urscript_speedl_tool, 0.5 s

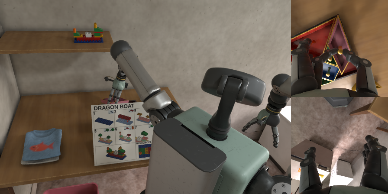R 614 713 814, 0 100 0, -66 0 75, 126, tips 0 -75 145, 23 74 147, 0 74 147, -23 74 147. L -129 834 1233, -23 97 2, 13 1 99, 10, tips 0 17 144, 23 -78 145, 0 -11 146, -23 -83 143. Base. Camera 929, 5 55 83, 100 -8 0

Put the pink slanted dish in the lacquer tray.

speedl(in_tool([0.000, 0.000, 0.000, 0.00, 0.00, 0.00]), a=5) # right
rq_move(0) # right
set_thumb([0.000, 0.000, 0.000]) # right
set_index([0.000, 0.000, 0.000]) # right
set_middle([0.000, 0.000, 0.000]) # right
set_ring([0.000, 0.000, 0.000]) # right
speedl(in_tool([0.000, 0.000, 0.003, 0.00, 0.00, 0.00]), a=5) # left
rq_move(255) # left
set_thumb([0.000, 0.000, 0.000]) # left
set_index([0.000, 0.000, 0.000]) # left
set_middle([0.000, 0.000, 0.000]) # left
set_ring([0.000, 0.000, 0.000]) # left
set_base([0.000, 0.000, 0.000])
